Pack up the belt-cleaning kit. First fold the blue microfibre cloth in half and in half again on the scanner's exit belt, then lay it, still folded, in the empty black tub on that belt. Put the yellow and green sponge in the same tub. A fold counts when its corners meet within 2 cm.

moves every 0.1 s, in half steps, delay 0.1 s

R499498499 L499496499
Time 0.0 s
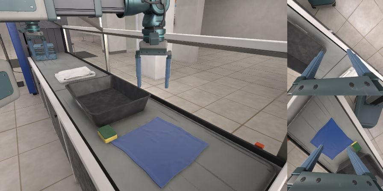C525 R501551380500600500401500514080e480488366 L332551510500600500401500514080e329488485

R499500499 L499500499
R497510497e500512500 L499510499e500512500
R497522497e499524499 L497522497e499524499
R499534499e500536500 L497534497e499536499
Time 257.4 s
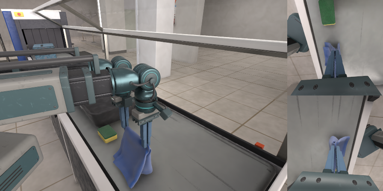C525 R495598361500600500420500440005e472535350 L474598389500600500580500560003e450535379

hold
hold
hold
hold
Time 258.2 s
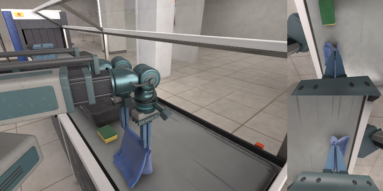C525 R495598361500600500420500440005e472536350 L474598389500600500580500560003e450536379

hold
hold
hold
R516496512 L515496514
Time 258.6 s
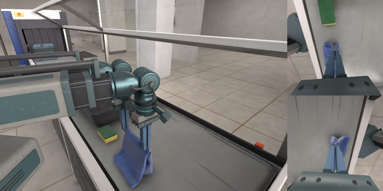C525 R495600361500600500420500440005e472537350 L474600389500600500580500560003e450537379

R534496526 L532496525
R542498532 L542498532
R539496529 L539496529
R530496522 L531496523
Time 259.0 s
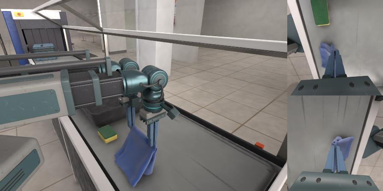C525 R503600367500600500420500440005e480537356 L482600395500600500580500560003e459537385

R520496514 L519496515
R509496508 L508496506
L501496501
hold
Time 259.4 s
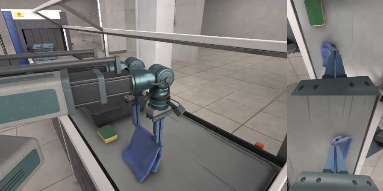C525 R506600369500600500420500440005e483537358 L485600397500600500580500560003e461537387

hold
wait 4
R499502499 L499502499
R499514499e499518499 L499514499e499518499
R499530499e499532499 L497530500e499532499
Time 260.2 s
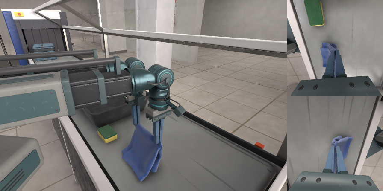C525 R506601369500600500420500440005e483538358 L485601397500600500580500560003e461538387

R497538500e499542499 L497538500e499542499
R497536500e499538499 L497536500e500538500
R497520500e499524499 L499520499e500524500
R499504499
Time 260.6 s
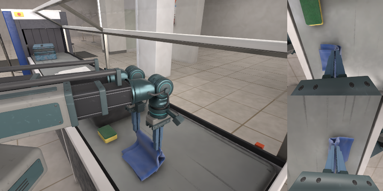C525 R506610369500600500420500440005e483546358 L485609397500600500580500560003e461546387

hold
hold
hold
R514496519501498499500 L512496519501496499500
R529496539501496499500 L523496535501494499500
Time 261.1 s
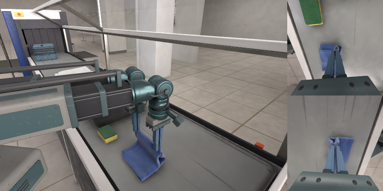C525 R506609369500600500420500440005e483546358 L485609397500600500580500560003e461546387

R529498539500496500500 L523498535
R518496527500496500500 L516498524500496500500
R508496512 L506496510
hold
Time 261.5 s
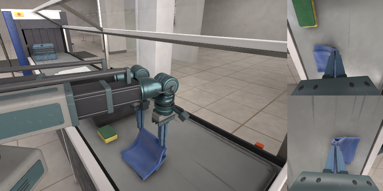C525 R511609376500600500422500437005e489546364 L489609404500600501578500563003e466546393

hold
hold
hold
R499506499e500510500 L499506499e501510501
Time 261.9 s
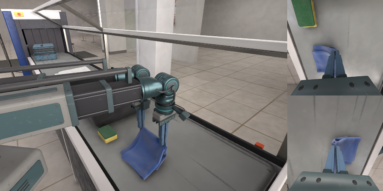C525 R512609377500600500422500437005e489546364 L490609404500600501578500563003e466546393

R499522499e500526500 L497522500e501526501
R499536499e500538500 L497536500e501538501
R500538500e500542500 L499538499e501542501
R497528500e500532500 L499530499e501532501
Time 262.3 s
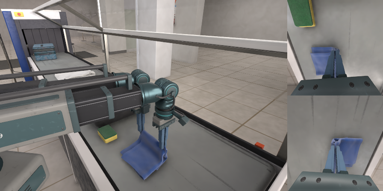C525 R512615377500600500422500437005e489551364 L490615404500600501578500563003e466551393

R497512500
hold
hold
hold
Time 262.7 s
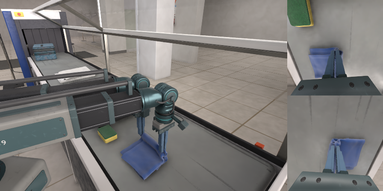C525 R512618377500600500422500437005e489555364 L490618404500600501578500563003e466555393

R499496499
R501496501 L500496503
R513496521500496500500 L510496518500498500500
R526496538500494500500 L519496534500494500500
R526496538500494500500 L520496535499494499500
